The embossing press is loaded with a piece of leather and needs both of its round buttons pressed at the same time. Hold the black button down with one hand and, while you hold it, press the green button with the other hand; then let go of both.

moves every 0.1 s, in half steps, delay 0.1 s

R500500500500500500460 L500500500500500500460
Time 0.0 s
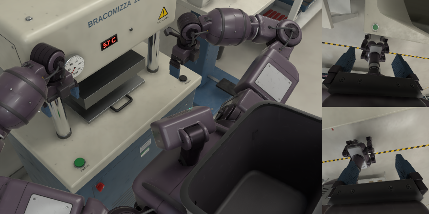C549 R530694467499600500564500577094e615661477 L431685410500600500565500576094e399665334

R501502503500500500460e507468483 L500502500500500500460
R502504505500500500460e513422453 L500506500500500500460e501492494
R504508514e514416447 L501510498e500488491
R506514523500500500460 L502516496500500500460e500490491
R507520538500500500460 L503526499500500500460e497500492
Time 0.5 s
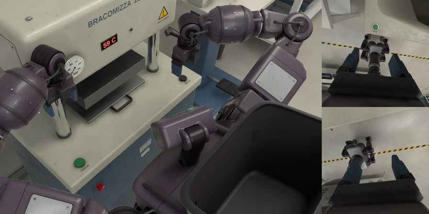C549 R530695468500600500564500577070e617649470 L431686410500600500565500576068e399664334

R511528544500500500460 L503532499500500500460e497510494
R512530547502500501460 L503536495500500500460e496514495
R514532550502500501466 L503540495500500500468
R516538556500500500500 L505546496
R515544562 L505550498
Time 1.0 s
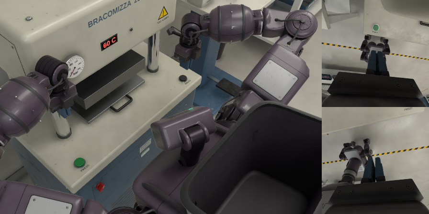C549 R534703481499600500564500577000e618644466 L432696409500600500565500576000e398666332

R514546564 L505554496
R513548566 L505556496
R512552567 L504560500
R510556566 L504562502
R511556565 L503564499
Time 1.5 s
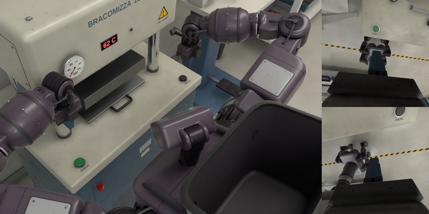C549 R537716498499600500564501577000e617650470 L433711409500600499565501576000e396674331

R514554564 L500566496
R512554563 L500566496
R506558562 L501568498
R503558558 L500566500
R504556552 L497562501
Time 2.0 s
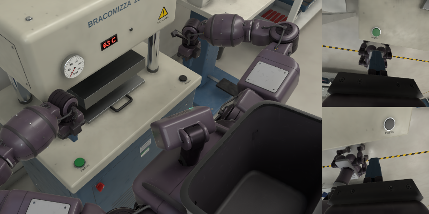C549 R540731515499600499564501577000e616663477 L433729408500600499565500576000e395684331

R504554548 L498560499e501526498
R504554545 L500558500e500524500
R503554542 L499556502
R500552538 L498554504
R498546535 L496548503
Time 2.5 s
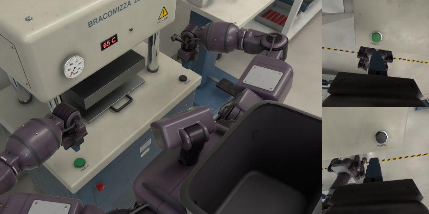C549 R541746527499600499564501577000e613678483 L433745408500600499565501576000e395692331

R500544530 L496544503
R500542525 L495542504
R500538522 L495538504
R500530518 L496532503
R500524513 L499526502
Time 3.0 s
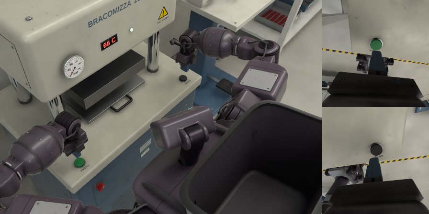C549 R540756534499600500564501577000e609689486 L432756409500600499565501576000e396698331

R501516512 L499518502
R499512506 L497514501
hold
hold
hold
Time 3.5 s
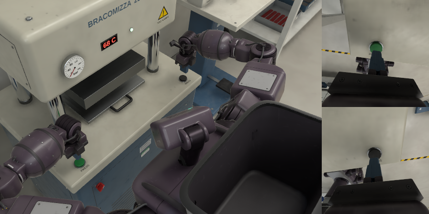C549 R540760536499600500564500577000e608692486 L431759410500600500565500576000e397701332

hold
hold
R500504500
R500508500
R500512500
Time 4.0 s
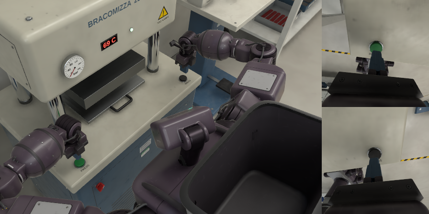C549 R540760536499600500564500577000e608692486 L432759410500600500565500576000e397701332

R500514500
R501514498
R501512498
R501510498
R500512500
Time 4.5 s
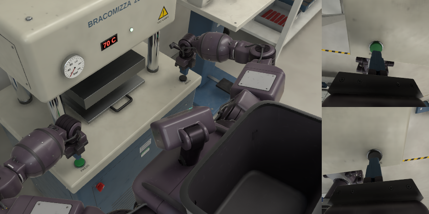C549 R540763536499600500564500577000e608694486 L432759410500600500565500576000e397701332

R500512500
R501512498
R501512498
R501512498
R500510500
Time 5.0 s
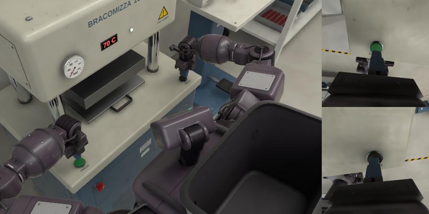C549 R541767536499600500564500577000e607696486 L432759410500600500565500576000e397701332

R500510500
R500510500
R500508500
R500506500
R500506500
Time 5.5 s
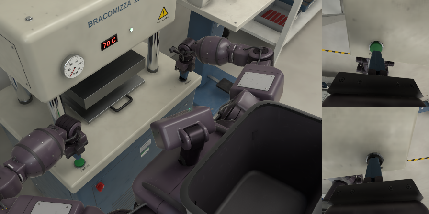C549 R541769536499600500564500577000e607697486 L432759410500600500565500576000e397701332

R500506500
R500504500
R500504500
R500506500
R500506500
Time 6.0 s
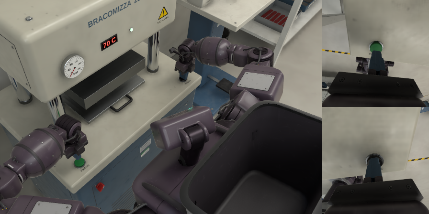C549 R541770536499600500564500577000e607698486 L432759410500600500565500576000e397701332

R500506500
R499506502
R499508502
R500508500
R500510500
R500512500
R500502500
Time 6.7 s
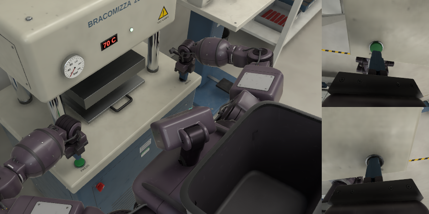C549 R541771536499600500564500577000e607699486 L432759409500600500565500576000e397701332

hold
hold
hold
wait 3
R500506500
R500510500
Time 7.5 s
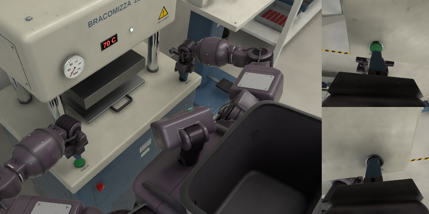C549 R541771536499600500564500577000e607698486 L432759410500600500565500576000e397701332

R500512500
hold
R500514500
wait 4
L501502503
L501506503
L502510501
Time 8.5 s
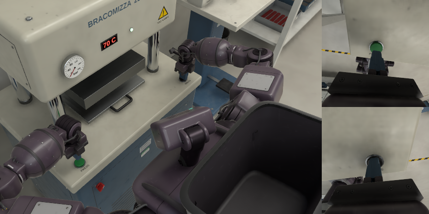C549 R541771536499600500564500577000e607699486 L432759409500600500565500576000e397701332

L502512501
L502512501
L501512503
L501510503
L501512503
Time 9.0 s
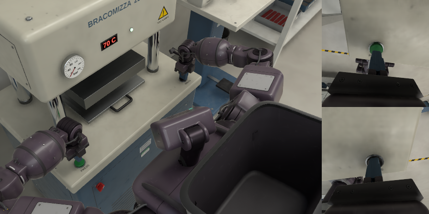C549 R541771536499600500564500577000e607699486 L432762409500600500565500576000e397703332

L502512501
L502512501
L502512501
L502514501
L502514501
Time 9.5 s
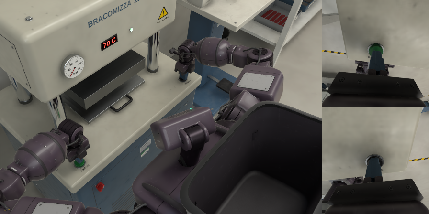C549 R541771536499600500564500577000e607699486 L433765409500600500565500576000e397704332

L501510503
L501508503
L501508503
L500508500
L499506502
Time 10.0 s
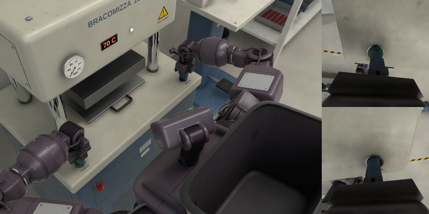C549 R541771536499600500564500577000e607699486 L433768409500600500565500576000e398706332

L501506503
L501506503
L501506503
hold
L499506502
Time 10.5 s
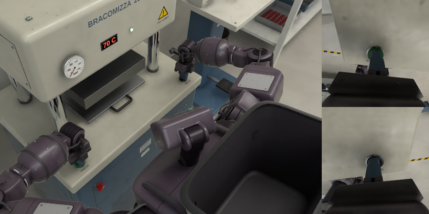C549 R541771536499600500564500577000e607699486 L433769409500600500565500576000e398707332

L499506502
L499508502
L499508502
L499508502
L499508502
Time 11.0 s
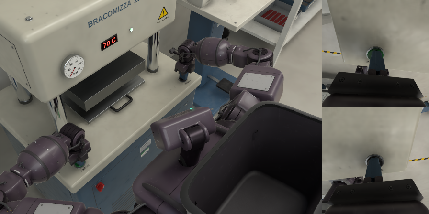C549 R541771536499600500564500577000e607699486 L433770409500600500565500576000e398707332

L499510502
L499512502
L499502502
hold
hold
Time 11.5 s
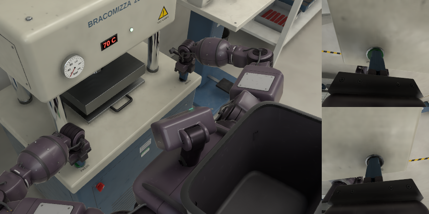C549 R541771536499600500564500577000e607699486 L433770409500600500565500576000e398707333

hold
hold
hold
hold
hold
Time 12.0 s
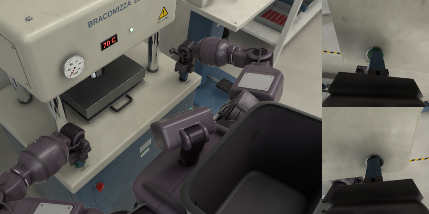C549 R541771536499600500564500577000e607699486 L433770409500600500565500576000e398707332

hold
hold
hold
hold
hold
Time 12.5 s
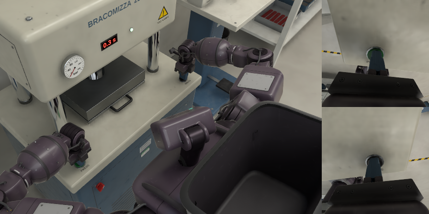C549 R541771536499600500564500577000e607699486 L433770409500600500565500576000e398707332

hold
hold
hold
hold
hold
